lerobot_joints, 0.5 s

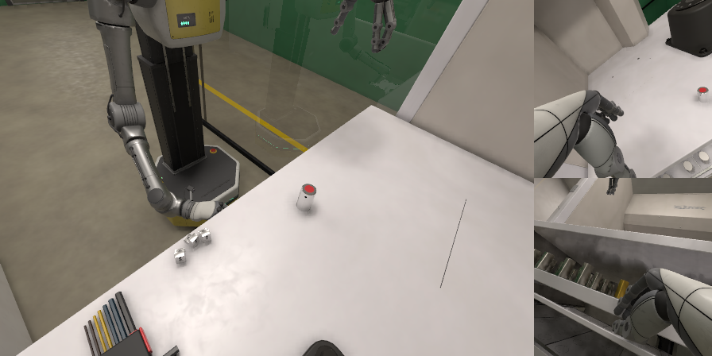R joints 6 13 10 67 121 -46 -101, 624 -248 659, 65 53 -55, 57 13 81, 8, tips 17 39 134, 24 62 136, 6 63 136, -12 65 132. L joints 105 49 -80 105 75 -79 81, 690 54 1211, 0 0 -100, -100 0 0, 104, tips 9 10 133, 25 -112 135, 6 -113 135, -11 -113 131. Torso joints 730. Camera 963 -581 1378, -40 56 -72, 73 68 12
{"right_j1.pos": 6.0, "right_j2.pos": 13.4, "right_j3.pos": 10.0, "right_j4.pos": 67.2, "right_j5.pos": 121.2, "right_j6.pos": -46.1, "right_j7.pos": -100.5, "right_grip.pos": 8, "right_thumb_x.pos": 16.6, "right_thumb_y.pos": 38.7, "right_thumb_z.pos": 134.1, "right_index_x.pos": 24.5, "right_index_y.pos": 62.3, "right_index_z.pos": 135.7, "right_middle_x.pos": 6.1, "right_middle_y.pos": 63.2, "right_middle_z.pos": 135.6, "right_ring_x.pos": -11.9, "right_ring_y.pos": 65.1, "right_ring_z.pos": 131.9, "left_j1.pos": 104.8, "left_j2.pos": 49.4, "left_j3.pos": -80.2, "left_j4.pos": 104.7, "left_j5.pos": 74.6, "left_j6.pos": -79.2, "left_j7.pos": 80.7, "left_grip.pos": 100, "left_thumb_x.pos": 8.8, "left_thumb_y.pos": 9.9, "left_thumb_z.pos": 133.1, "left_index_x.pos": 24.9, "left_index_y.pos": -112.5, "left_index_z.pos": 134.8, "left_middle_x.pos": 6.5, "left_middle_y.pos": -112.5, "left_middle_z.pos": 135.3, "left_ring_x.pos": -11.4, "left_ring_y.pos": -113.3, "left_ring_z.pos": 131.3, "t1.pos": 730.1}

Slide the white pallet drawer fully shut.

{"right_j1.pos": 15.4, "right_j2.pos": 13.2, "right_j3.pos": 12.9, "right_j4.pos": 54.8, "right_j5.pos": 120.0, "right_j6.pos": -48.7, "right_j7.pos": -103.4, "right_grip.pos": 8, "right_thumb_x.pos": 17.0, "right_thumb_y.pos": 38.6, "right_thumb_z.pos": 134.2, "right_index_x.pos": 24.5, "right_index_y.pos": 62.3, "right_index_z.pos": 135.7, "right_middle_x.pos": 6.5, "right_middle_y.pos": 63.4, "right_middle_z.pos": 135.6, "right_ring_x.pos": -13.0, "right_ring_y.pos": 75.2, "right_ring_z.pos": 134.9, "left_j1.pos": 104.7, "left_j2.pos": 49.3, "left_j3.pos": -80.2, "left_j4.pos": 104.5, "left_j5.pos": 74.7, "left_j6.pos": -79.1, "left_j7.pos": 80.5, "left_grip.pos": 100, "left_thumb_x.pos": 8.8, "left_thumb_y.pos": 9.9, "left_thumb_z.pos": 133.1, "left_index_x.pos": 24.9, "left_index_y.pos": -112.5, "left_index_z.pos": 134.8, "left_middle_x.pos": 6.5, "left_middle_y.pos": -112.5, "left_middle_z.pos": 135.3, "left_ring_x.pos": -11.4, "left_ring_y.pos": -113.3, "left_ring_z.pos": 131.3, "t1.pos": 730.0}
